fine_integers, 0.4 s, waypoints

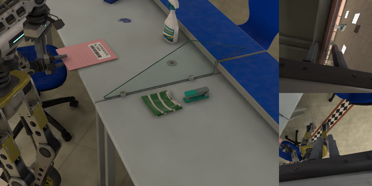R 330 -160 558, 0 1 -100, 16 -99 -1, 15. L -19 512 5, 65 76 0, 0 0 100, 36. Camera 1048 -1122 1346, -27 72 -63, 92 38 4
33047,-16014,55815,-31265,-2456,60,1511,-1878,51214,458,6668,18058,18102,3569

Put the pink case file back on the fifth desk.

33045,-16021,55821,-31264,-2457,57,1511,-4542,48238,3966,7278,19549,16916,3569
